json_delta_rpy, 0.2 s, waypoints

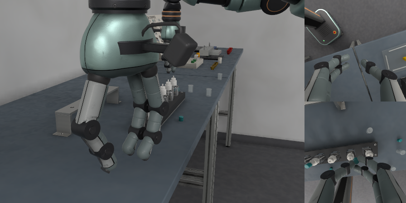R 367 -371 978, 1 -1 -100, -36 -93 0, 0, tips 0 -9 145, 12 13 147, -12 2 144. L 421 333 1013, 0 0 -100, 60 80 0, 26, tips 0 22 146, 12 -21 146, -12 -21 147. Base. Camera 374 656 1164, 5 -96 -28, -100 -5 0

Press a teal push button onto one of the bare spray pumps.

{"right": {"position": {"x": -1.7, "y": 18.1, "z": -4.7}, "rotation": {"roll": 0.2, "pitch": 0.2, "yaw": 0.0}, "thumb": {"thumb_x": 0.0, "thumb_y": 7.5, "thumb_z": -3.1}, "index": {"index_x": 0.0, "index_y": -10.3, "index_z": -4.1}, "middle": {"middle_x": 0.0, "middle_y": -1.3, "middle_z": -0.9}}, "left": {"position": {"x": -0.3, "y": 0.0, "z": 0.1}, "rotation": {"roll": -0.2, "pitch": -0.1, "yaw": 0.0}, "grip": 0.21, "thumb": {"thumb_x": 0.0, "thumb_y": 0.5, "thumb_z": -0.1}, "index": {"index_x": 0.0, "index_y": -0.1, "index_z": -0.1}, "middle": {"middle_x": 0.0, "middle_y": -0.6, "middle_z": 0.1}}, "base": {"forward": -0.2, "left": 0.6, "turn_left": 0.0}}
